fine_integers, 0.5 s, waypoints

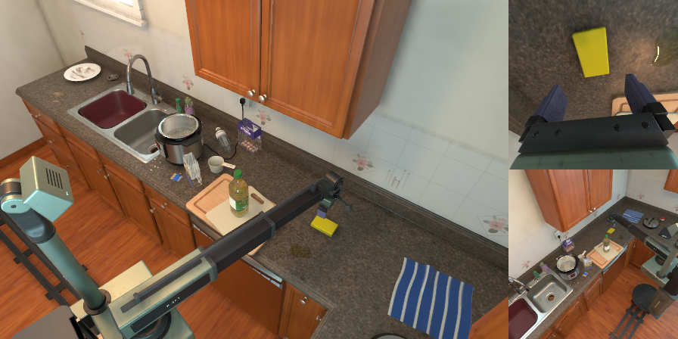R 920 -45 1054, 0 0 -100, -97 -23 0, 94. Base. Camera 46 -548 2273, 46 53 -71, 76 -65 0
91994,-4504,105351,24662,-19444,-15,9383,0,0,0

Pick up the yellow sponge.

91994,-4499,98572,24661,-19445,-17,9383,7,4,0
